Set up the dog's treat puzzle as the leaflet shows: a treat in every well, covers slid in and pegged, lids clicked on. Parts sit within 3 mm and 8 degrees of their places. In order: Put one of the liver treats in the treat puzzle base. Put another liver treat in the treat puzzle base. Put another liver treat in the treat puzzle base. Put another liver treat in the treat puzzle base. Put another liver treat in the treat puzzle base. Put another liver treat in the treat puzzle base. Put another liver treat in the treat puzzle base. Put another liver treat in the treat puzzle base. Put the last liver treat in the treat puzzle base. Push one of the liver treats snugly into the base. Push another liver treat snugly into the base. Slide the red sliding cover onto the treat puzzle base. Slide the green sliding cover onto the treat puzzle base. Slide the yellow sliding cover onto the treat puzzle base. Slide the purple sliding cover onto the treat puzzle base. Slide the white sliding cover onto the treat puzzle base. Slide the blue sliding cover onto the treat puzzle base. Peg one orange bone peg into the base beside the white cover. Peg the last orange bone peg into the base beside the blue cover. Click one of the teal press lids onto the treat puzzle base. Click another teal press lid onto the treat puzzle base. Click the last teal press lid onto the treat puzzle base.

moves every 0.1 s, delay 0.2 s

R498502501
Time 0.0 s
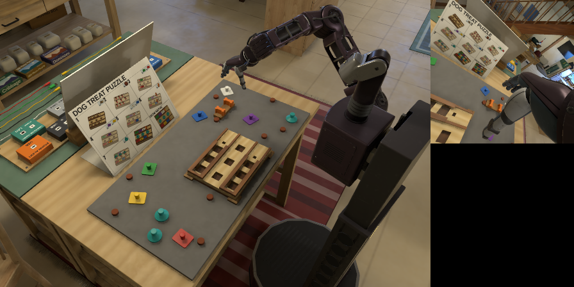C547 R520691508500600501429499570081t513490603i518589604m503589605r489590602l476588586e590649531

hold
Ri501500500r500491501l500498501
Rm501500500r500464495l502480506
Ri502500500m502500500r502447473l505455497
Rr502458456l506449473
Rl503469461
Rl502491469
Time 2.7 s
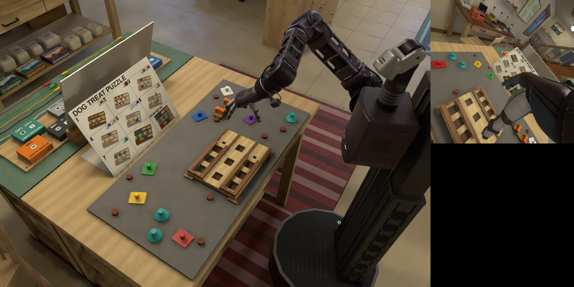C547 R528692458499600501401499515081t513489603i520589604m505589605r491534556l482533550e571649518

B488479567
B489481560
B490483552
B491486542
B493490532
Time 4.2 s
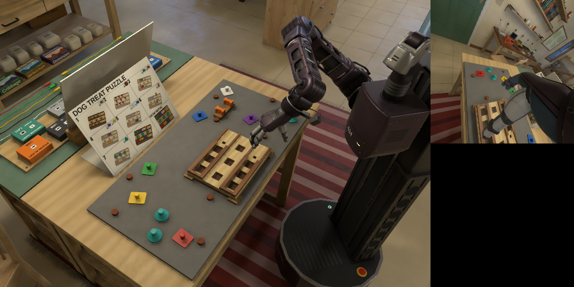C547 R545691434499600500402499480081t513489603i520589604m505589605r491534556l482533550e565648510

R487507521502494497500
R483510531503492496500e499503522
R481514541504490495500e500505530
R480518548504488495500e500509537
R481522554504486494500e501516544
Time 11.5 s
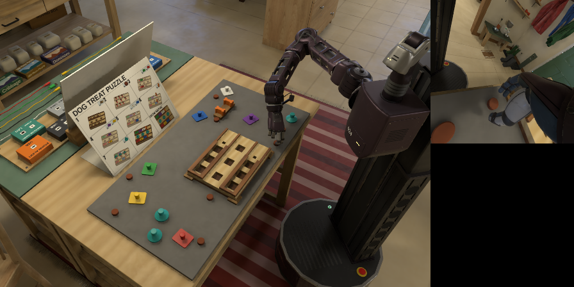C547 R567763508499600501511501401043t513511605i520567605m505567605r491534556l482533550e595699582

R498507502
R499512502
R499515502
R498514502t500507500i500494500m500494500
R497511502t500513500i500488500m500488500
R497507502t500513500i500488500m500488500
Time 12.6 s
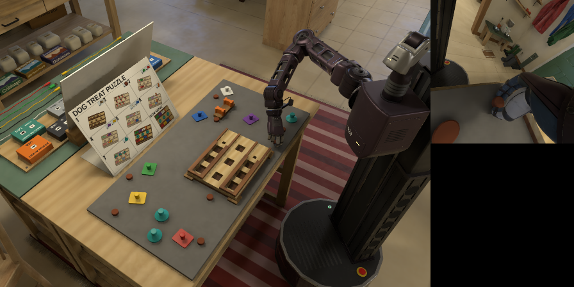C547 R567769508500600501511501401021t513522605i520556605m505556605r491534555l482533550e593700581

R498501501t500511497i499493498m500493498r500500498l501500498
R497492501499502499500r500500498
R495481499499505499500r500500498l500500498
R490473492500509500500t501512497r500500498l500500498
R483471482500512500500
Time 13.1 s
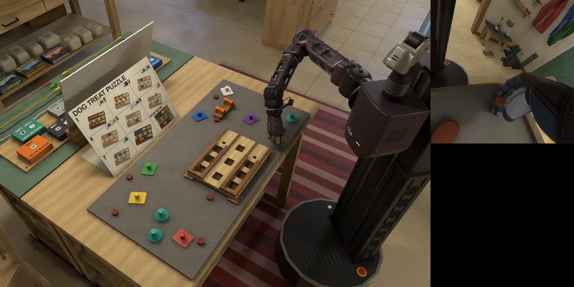C547 R567768508500600500510500401019t513524604i520555605m505556605r492533552l483533547e593700581

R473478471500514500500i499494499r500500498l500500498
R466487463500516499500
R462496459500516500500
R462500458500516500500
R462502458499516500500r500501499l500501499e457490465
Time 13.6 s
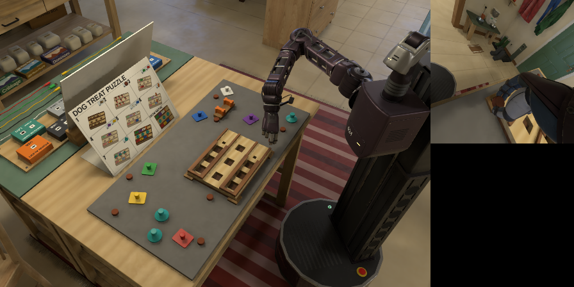C547 R558756497500600501490501400019t513524604i520555605m505555605r492533549l482533544e586697577

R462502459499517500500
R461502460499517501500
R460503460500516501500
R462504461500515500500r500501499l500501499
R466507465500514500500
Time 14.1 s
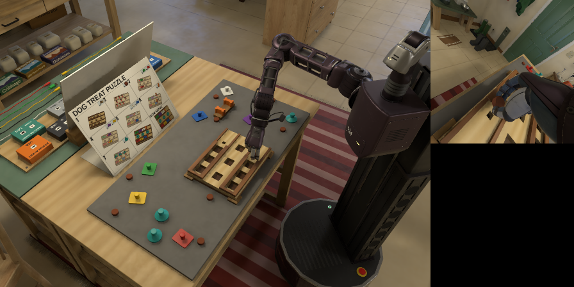C547 R541756476500600500464501407019t513524604i520555605m505555605r492534548l482534543e565694560

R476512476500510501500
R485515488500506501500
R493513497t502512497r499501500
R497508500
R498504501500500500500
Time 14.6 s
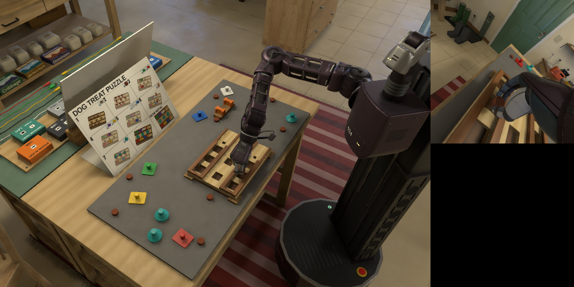C547 R528759462500600501446500416019t513524604i520555605m505555605r492535547l482535542e555698544

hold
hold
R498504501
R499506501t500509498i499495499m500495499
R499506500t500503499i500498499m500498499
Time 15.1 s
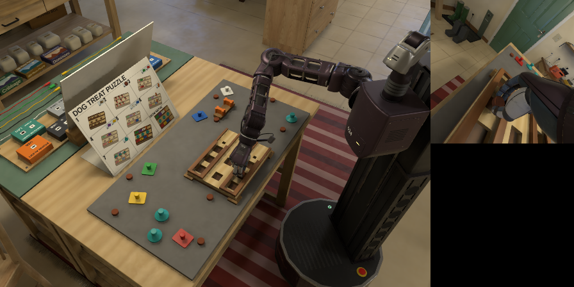C547 R528761461500600500445500416019t514524604i520555605m505555605r491536547l482535542e555699544

Rt500499500i500501500m500501500
Rt500497500i500503500m500503500
R497501501500501500500t501500500i500501500m500501500
R497494501500504500500t500498500i500502500m500502500
R496487500500508500500t500491500i500509500m500509500r500500501l500499502e498490497
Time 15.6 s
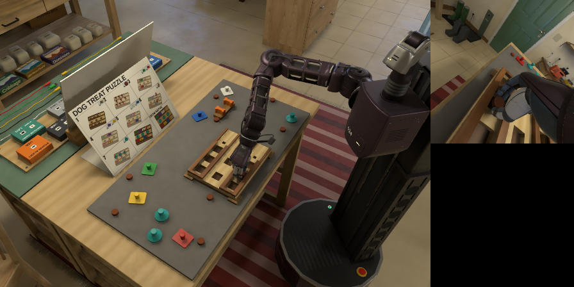C547 R528762461500600500445500416023t513521605i520557605m505557605r491536547l482535542e555700544

R492482496500511500500t499490500i500510500r500499503
R487482492500514499500m500507500r501497504l501498505
R482485488500517499500r500499505l500500503
R478489486500520500500l500500502
R474494484500521500500r500501503l500500501
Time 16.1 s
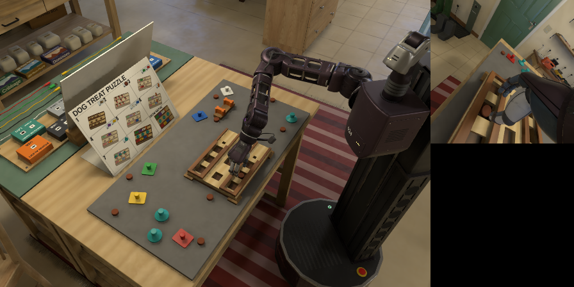C547 R525755459500600500432500427042t513512605i520567605m506566605r492534551l482533546e554697542

R472497482500521500500r500500502l500500501
R471500480500521500500r500500502l500500501
R471502479500521500500l500500501e491496460
R472504480500521500500l501500501
R472505480500521501500l501499502
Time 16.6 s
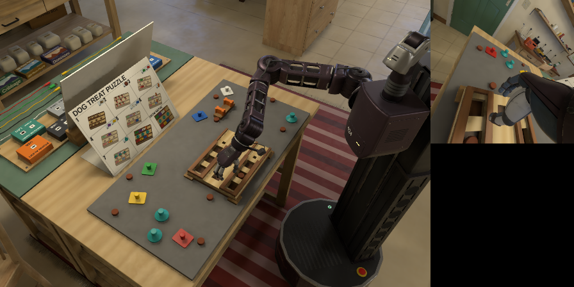C547 R514752450501600500411500454043t513512604i520567605m506567605r492534555l481534548e550697529

R474509482500521501500
R477513484500520501500
R482518488500519500500
R486522491500517500500
R491523495500514500500
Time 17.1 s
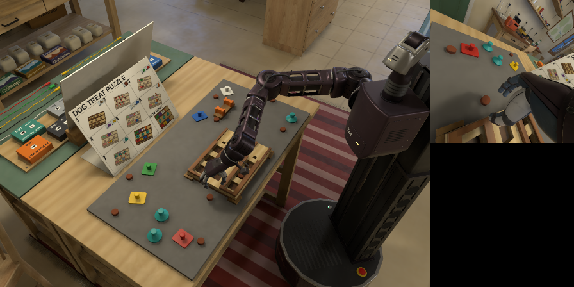C547 R502755442500600500401500488043t513512604i520567605m506567605r491534555l482533550e547700510

R494520498500510501500
R497513500
R498507501500502500500
hold
hold
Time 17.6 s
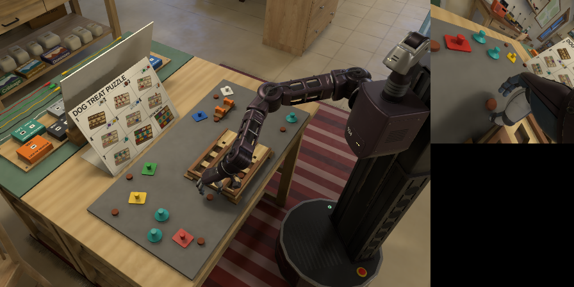C547 R500763440500600500400500506043t513512604i520567605m506567605r491534555l482533550e549706501

hold
hold
hold
R498502499
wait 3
R499507499
R499512499
R500516499
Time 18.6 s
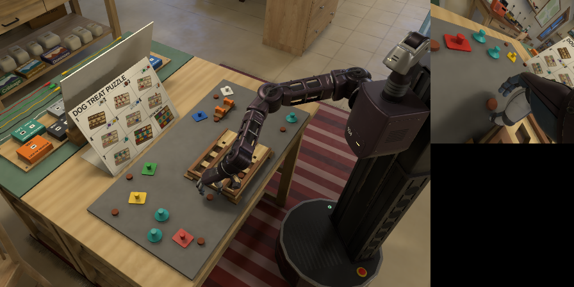C547 R500763439500600500400500506043t513512604i520567605m506567605r491534555l482533550e549707500

R500515499t500506500i500494500m500494500e501501494
R500512499t500512500i500488500m500488500
R499507500t500512500i500488500m500488500
R498504500t500511500i500490500
Rt500504499i500498499m500498499
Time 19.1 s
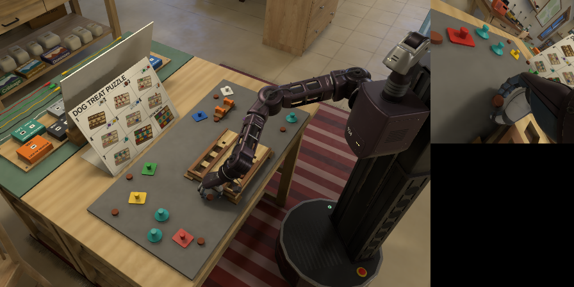C547 R500768439500600500400500506032t513517605i520561605m506561605r491534555l482533550e549709499

Rt501508497i499497498m500497498r500500498l500501498
Rt501512496i499495498m499495498l501500498
Rr500500497l501500498
R498500501500499500500t501511497i499493499m500494498l501500498
R499491502500497500500r500500498
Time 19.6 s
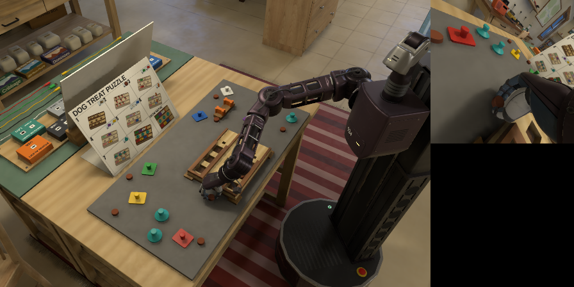C547 R500769439500600500400500506019t513524604i520556605m505555605r492534554l482533548e549709499

R499481505500493500500m500494498r500500498l500500498
R502473513500489500500r500500498l500500498
R505472523500486500500
R507481529500487499500t501512497r500500498l500500498
R507493530500488499500e501483537
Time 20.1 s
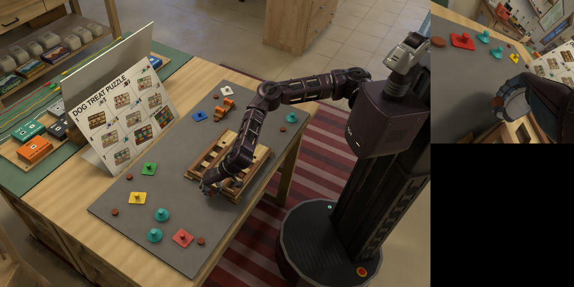C547 R501762441499600500400499498019t513524604i520555605m505555605r492534551l482533546e548705504

R506501530500489499500e503489535
R506504531500489499500r500501498l500501499e504492533
R505509525500491499500
R502512517500493499500
R500512507
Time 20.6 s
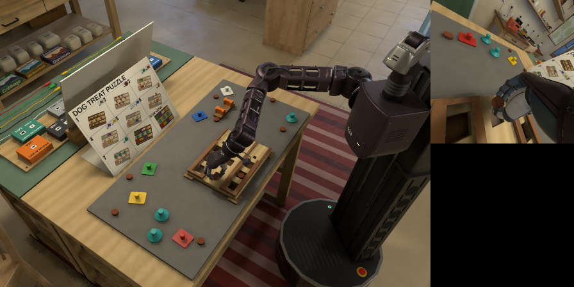C547 R505757455500600500403500477018t513524604i520555605m505555605r492534549l482533544e549700524

R498508503
hold
hold
hold
R498504500
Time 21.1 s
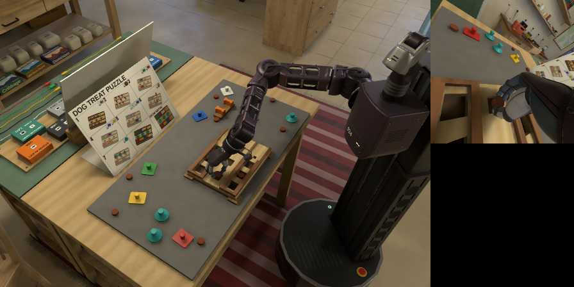C547 R506761459500600500404500472018t513524604i520555605m505555605r492535548l482534543e550701529

R498507500t500509498i499495499m500496499r500501500l500501500
Rt500503500i500498500m500499500
R498505500t500499500i500501500m500501500r500499500l500499500
Rt500497500i500503500m500503500r500499500l500499500
R498501501t500501500i500500499m500500499
R498493505500502500500t500499500i500502500m500501500
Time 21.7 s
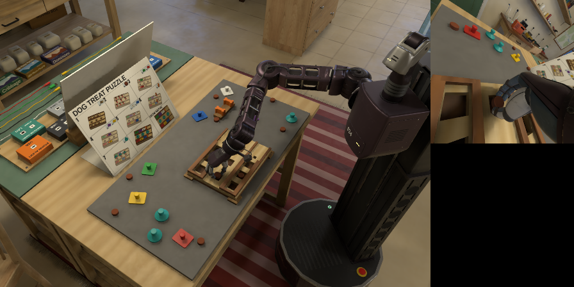C547 R506762459500600500404500472021t512522605i520556606m505555605r492535548l482535543e550702528

R498485512500504500500t500492500i500509500m500508500r500500501l501500501
R498483529500507500500t500490500i500511500m500510500r500500503l501499504
R499488546500510500500i500508500m500508500
R499494557500512500500m500504500r500500505e514489539
R499500560500513499500e517492539
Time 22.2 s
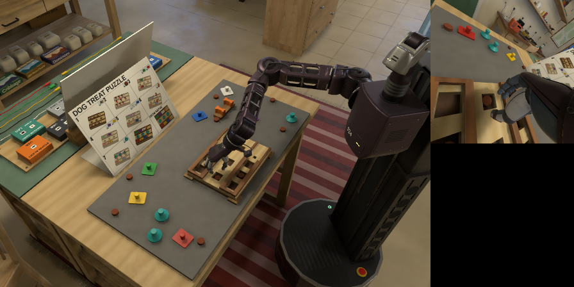C547 R506757464500600500403500476035t512516605i520564605m505563605r492534549l482533544e551700533

R499503561500513499500r500500504l500500501e520494539
R499504560500513499500r500500502l500500501e522497538
R498503560500512499500l500500501e523496536
R497503560501512499500l500500501e524497533
R497502560501513500500l500500501e525497532
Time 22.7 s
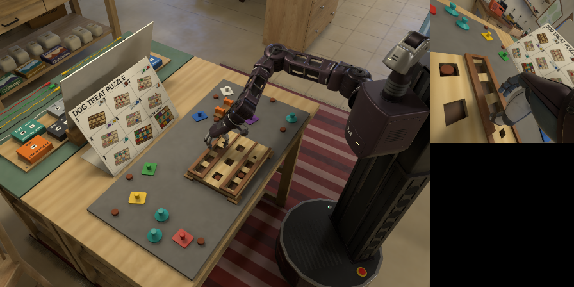C547 R506756492500600500400500497042t512512604i520567605m505567605r492534555l482533548e560698552

R498502561500513500500l500500502e527497531
R499501560500513500500e529497529
R499501561500513499500e529498527
R499508558500513499500e526500522
R498516552500511499500e521501517
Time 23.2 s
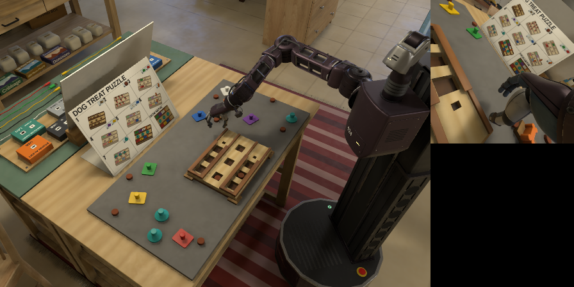C547 R506756521499600500402500518042t512512604i520567605m505567605r492534555l482533550e572698567

R498523536501509500500
R498523519501506500500
R499517507
R498509502
hold
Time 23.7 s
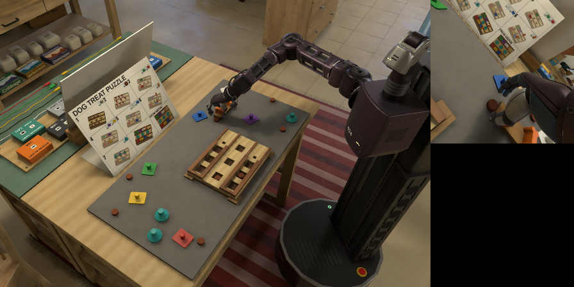C547 R507762542500600500406500535043t512512604i520567605m505567605r492534555l482533550e578700572

hold
hold
R498506500
R497511498
R497514498
R497514499t500506500i500494500m500494500
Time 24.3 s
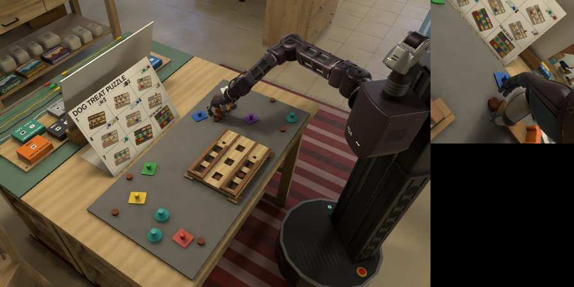C547 R507764542500600500406500535043t512512604i520567605m505567605r492534555l482533550e578700572

R497511501t500512500i500488500m500488500
R497508501t500512500i500488500m500488500
R498505501i500492500
Rt501504499i499497499m500498499
Rt501508497i499497498m500497498r500500498l500500498
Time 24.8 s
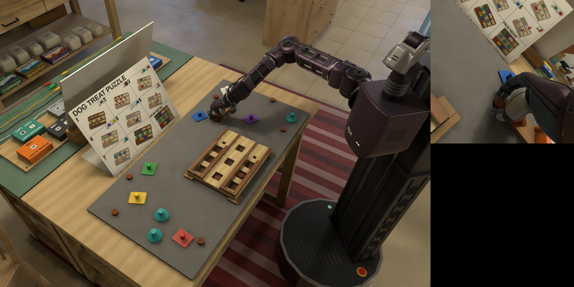C547 R506769541500600500406500535023t512521605i520557606m505557605r492534555l482533550e576702570

Rt501512496i499495498m500494497l501500498
Rt500507498i500497499m500496499r500500497
R498501501l501501498
R498491500500498500500r500500498
R498481496500494500500m500495499r500500498l500500498
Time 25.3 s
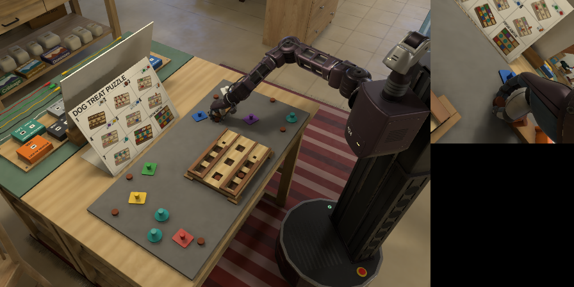C547 R506769541500600500406500535019t513524604i520554605m505556605r492534553l483533548e576702570

R500473485500490500500
R502473473500487499500r499500498l500500498
R505481459500484499500
R508491449500483499500r500500498l500501498e491492494
R509499444499483500500e487495489
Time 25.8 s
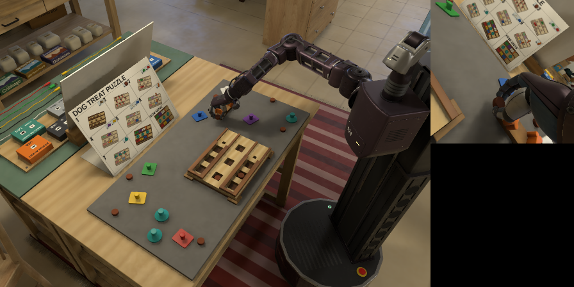C547 R507759536500600500403499525019t513523604i520554605m505556605r492534550l482533545e578699572

R509501443499483500500e483495486
R509503443499483499500t500508499m500495498r500501499l500501499e481497482
R509502443500483499500e479497479
R508502442500483499500e477498475
R508501443500483500500e478498474
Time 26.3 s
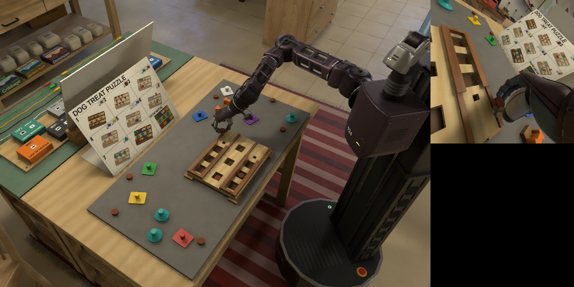C547 R512756509500600500400500496019t513523604i520554605m505556605r492534548l482534543e570698565

R508502445499483500500t500507498r499501499e478498471
R507505451499485500500e481498472
R505511465499489499500
R502515480500493499500
R500513494
